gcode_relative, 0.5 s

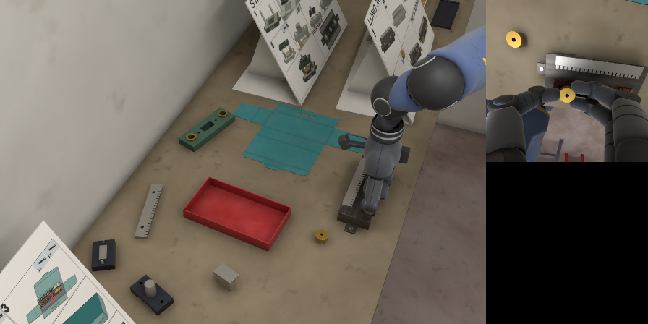R 493 -137 47, -1 0 -100, 40 -92 -1, 15, tips 0 -22 159, 15 16 160, -15 15 160. Base. Camera 86 670 987, 50 -52 -69, -73 -69 -1

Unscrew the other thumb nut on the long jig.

G91 G1 X0.4 Y0.4 Z-0.9 A-0.2 B-0.2 C25.6 S0.3
